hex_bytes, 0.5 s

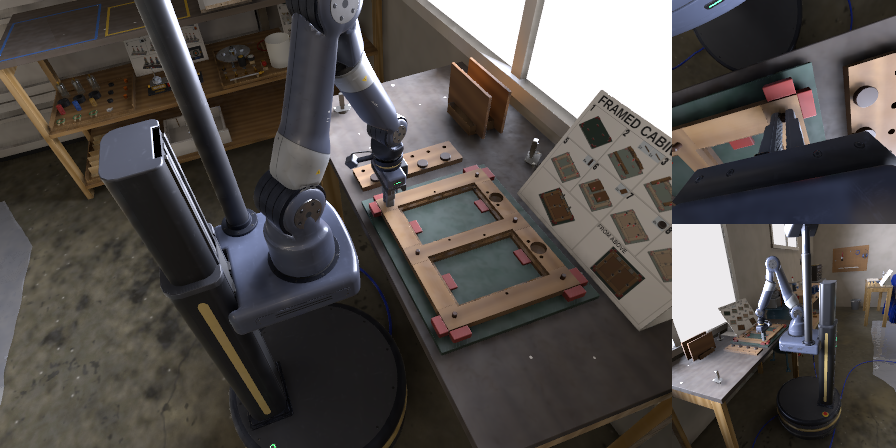R 52 801 799, 0 100 1, -30 -1 95, 8. Base. Camera 846, -8 74 67, 99 10 0

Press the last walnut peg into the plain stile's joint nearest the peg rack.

8037FF849800800800FF2800800800
